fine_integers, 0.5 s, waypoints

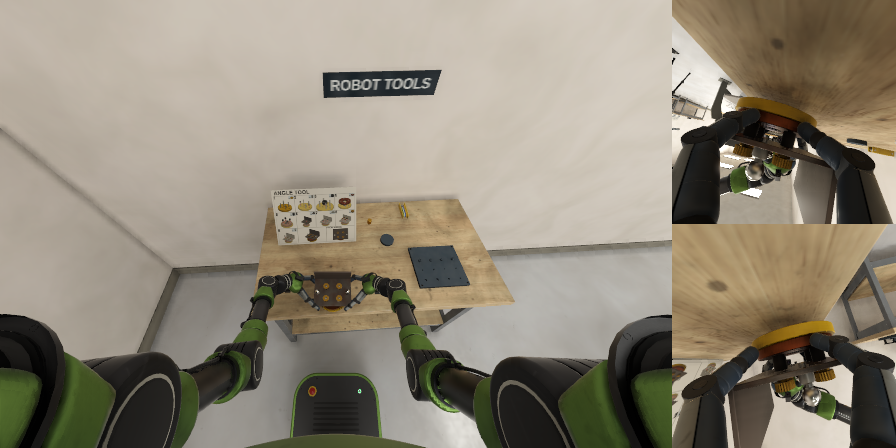R 494 -49 56, -6 82 -58, -99 0 10, 80, tips 0 -37 147, 12 36 145, -12 85 142. L 495 80 55, -11 -81 -58, 99 -4 -14, 66, tips 0 24 146, 12 -35 148, -12 -84 141. Base. Head 0 52. Camera 113 0 1023, 62 0 -79, 0 -100 0
49371,-4918,5627,-16291,17172,9519,8027,0,-3709,14730,1152,3583,14530,-1151,8475,14177,49485,8036,5495,16615,17187,-9973,6606,0,2368,14622,1151,-3461,14800,-1152,-8436,14134,0,0,0,8,9009

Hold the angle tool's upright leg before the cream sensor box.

49328,-4381,5836,-16173,17327,9478,6669,0,-3677,14800,1151,1932,14743,-1151,8405,14122,49610,7530,5894,16403,17275,-9825,5023,0,2093,14574,1152,-2341,14354,-1152,-8421,14140,16,2,0,-6,9005
